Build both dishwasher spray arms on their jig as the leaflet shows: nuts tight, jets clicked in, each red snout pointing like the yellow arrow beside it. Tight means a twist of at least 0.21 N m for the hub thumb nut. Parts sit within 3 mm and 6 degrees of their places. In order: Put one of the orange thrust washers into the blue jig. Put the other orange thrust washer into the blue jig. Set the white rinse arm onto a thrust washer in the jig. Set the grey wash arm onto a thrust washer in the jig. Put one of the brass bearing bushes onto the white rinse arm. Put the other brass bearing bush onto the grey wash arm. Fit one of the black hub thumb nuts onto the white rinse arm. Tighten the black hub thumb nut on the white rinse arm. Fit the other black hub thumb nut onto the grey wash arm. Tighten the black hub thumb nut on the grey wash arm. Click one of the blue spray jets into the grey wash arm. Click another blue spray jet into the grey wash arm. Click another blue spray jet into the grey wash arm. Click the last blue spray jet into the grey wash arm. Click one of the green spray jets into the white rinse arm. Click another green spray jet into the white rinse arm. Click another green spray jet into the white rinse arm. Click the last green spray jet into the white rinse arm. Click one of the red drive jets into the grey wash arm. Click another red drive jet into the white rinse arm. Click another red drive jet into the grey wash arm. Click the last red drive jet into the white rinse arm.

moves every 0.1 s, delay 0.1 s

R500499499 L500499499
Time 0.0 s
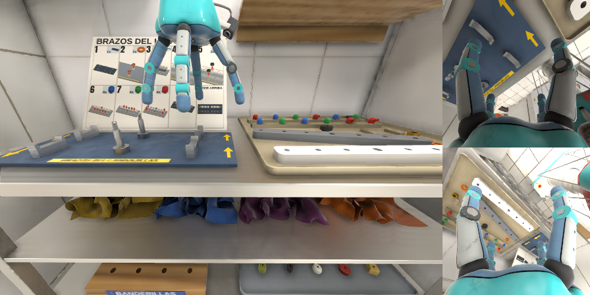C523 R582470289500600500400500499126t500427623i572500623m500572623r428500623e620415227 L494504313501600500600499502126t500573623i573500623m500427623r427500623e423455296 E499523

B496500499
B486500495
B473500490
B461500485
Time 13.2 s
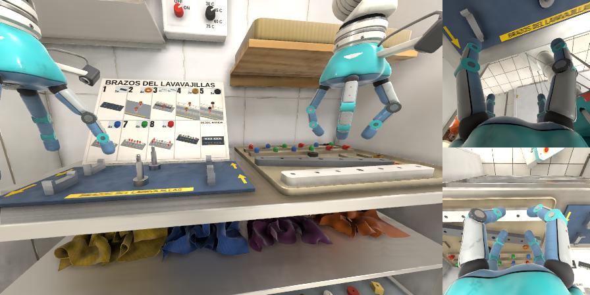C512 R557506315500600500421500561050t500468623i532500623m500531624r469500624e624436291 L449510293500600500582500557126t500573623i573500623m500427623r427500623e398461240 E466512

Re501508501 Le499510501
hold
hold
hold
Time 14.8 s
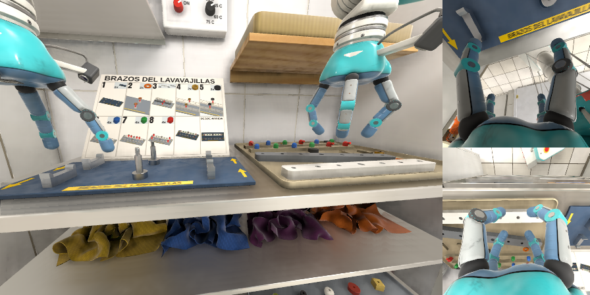C512 R557506315500600500421500561050t500468623i532500623m500531624r469500624e627448297 L449509293500600500582500557126t500573623i573500623m500427623r427500623e398464241 E466512

R507499502t500505500i496500500m500494500r506500500 L497497494
R515500506 L492496486
R525499510t500505500i496500500e510492472 L485495476
R534499515t500501500i499500500m500497499r503500499 L479494468
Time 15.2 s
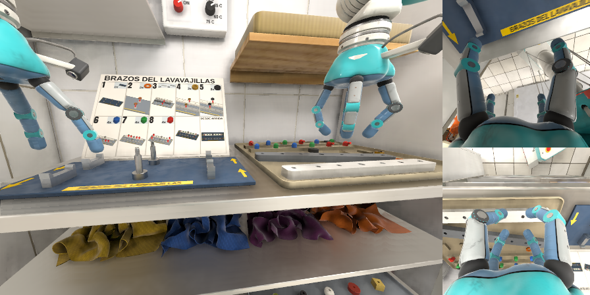C512 R562506317500600500421500561041t500473623i529500623m500527624r473500624e629446293 L446508289500600501582499557126t500573623i573500623m500427623r427500623e396464238 E466512

R540500518t500506498i492500498m500491497r509500497 L475493462
R545501520t500501500i498500500m500500499r500500499 L473492459
R547501521m500502501r498500501 L472491457
R547502521i501500501 L472492457
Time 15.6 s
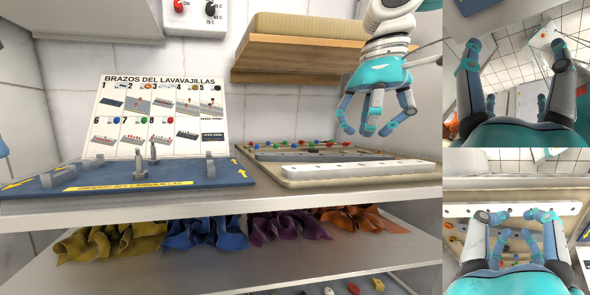C512 R582507327500600499421500561035t500475623i525500622m500524622r476500622e632441276 L433505270500600501582499557126t500573623i573500623m500427623r427500623e382463219 E466512

R546503521501501500500m500502501r498500501 L472492458
R546504521 L472492458
R546505521 L472492457
R546506521500500499500e502505503 L472492457
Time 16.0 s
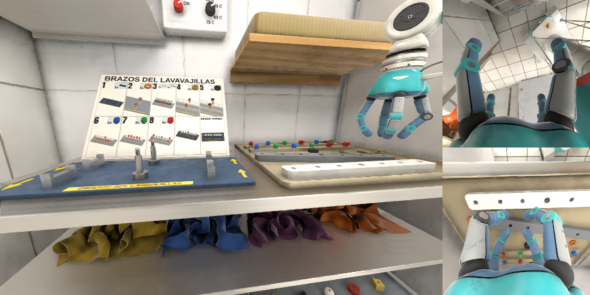C512 R603510337499600500421499562037t500475623i525500623m500525623r475500623e633441272 L420503251500600501582499557126t500573623i573500623m500427623r427500623e374461195 E466512

R545508521 L472491458
R544510520 L473491459
R540513518 L475493461
R533515515 L478494466
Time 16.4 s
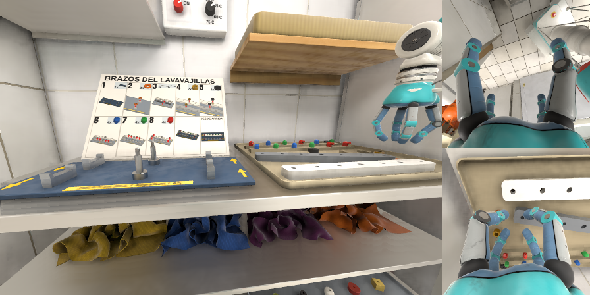C512 R621515345499600499421500562037t500475623i525500623m500525623r475500623e633443276 L408500233500600501583499557126t500573623i573500623m500427623r427500623e376458169 E466512

R524514511 L483494475
R515510507 L489495484
R507504503 L495497492
hold
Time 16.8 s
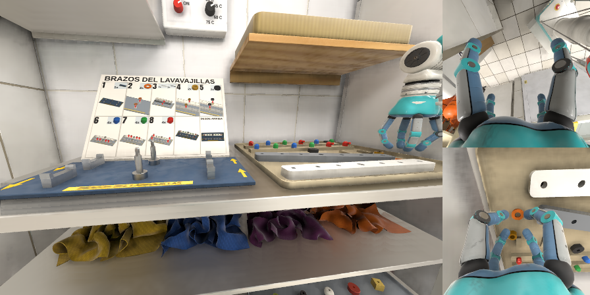C512 R629520349500600499421500561037t500475623i525500623m500525623r475500623e633445280 L403498226500600501583499556126t500573623i573500623m500427623r427500623e380455157 E466512

R500499500
L500499500
hold
hold
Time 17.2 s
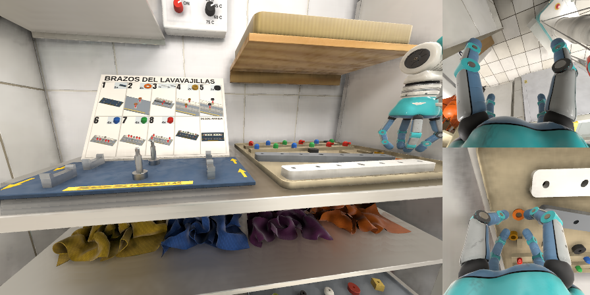C512 R629520349500600500421500562037t500475623i525500623m500525623r475500623e633445280 L403498226500600501583500556126t500573623i573500623m500427623r427500623e380455157 E466512

L500498499
R499499500 L500497499
hold
L500498500
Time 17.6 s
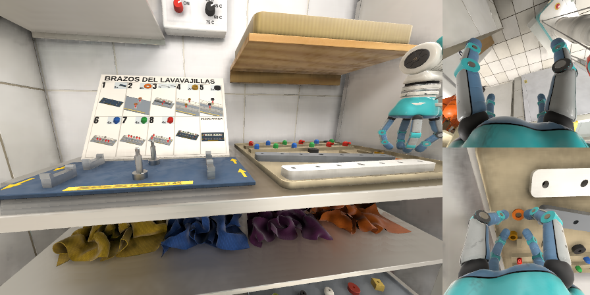C512 R629520349500600500421500562037t500475623i525500623m500525623r475500623e633445280 L403498225500600501583500556126t500573623i573500623m500427623r427500623e380455157 E466512

hold
hold
R499503500
R498508499
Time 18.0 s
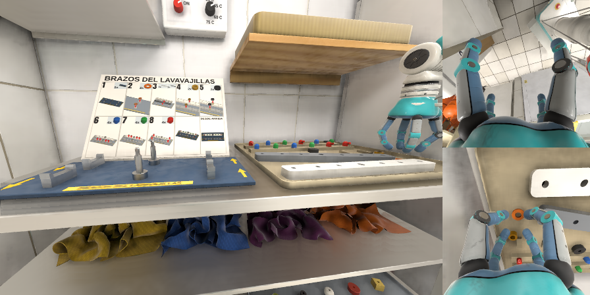C512 R628521349500600500421500562037t500475623i525500623m500525623r475500623e633445280 L403498225500600501582500557126t500573623i573500623m500427623r427500623e380455157 E466512

R498512499
R498512499
R499510499500501500500
R500508500
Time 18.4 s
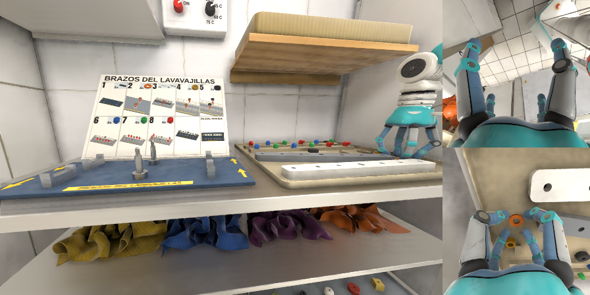C512 R628526348500600499421500562037t500475623i525500623m500525623r475500623e633445281 L403498225500600501583500557126t500573623i573500623m500427623r427500623e380455157 E466512

R501505500
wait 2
Rt500504500i496500500m500496500r504500500
Rt500510500i490500500m500495500r505500500
Rt500506500m500495500
